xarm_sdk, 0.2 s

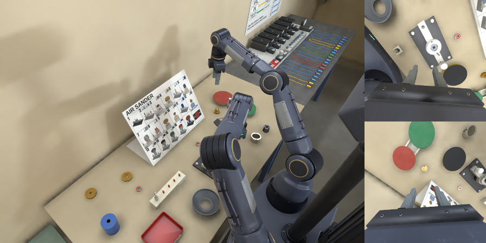R 597 -377 241, 0 0 -100, -72 70 0, 48. L 352 -142 154, 3 2 -100, 82 -58 1, 39. Base. Camera 89 508 969, 44 -54 -72, -77 -63 -1
right.set_servo_cartesian([597.3, -377.2, 241.0, -179.9, -0.2, -134.1])
right.set_gripper_position(368)
left.set_servo_cartesian([352.1, -141.6, 154.2, 179.2, -2.1, 54.8])
left.set_gripper_position(299)
base.move(0.0, 0.0, 0.0)

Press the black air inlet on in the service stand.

right.set_servo_cartesian([597.2, -377.5, 241.0, -179.8, -0.2, -134.1])
left.set_servo_cartesian([340.0, -130.4, 152.5, 178.9, -1.8, 72.4])
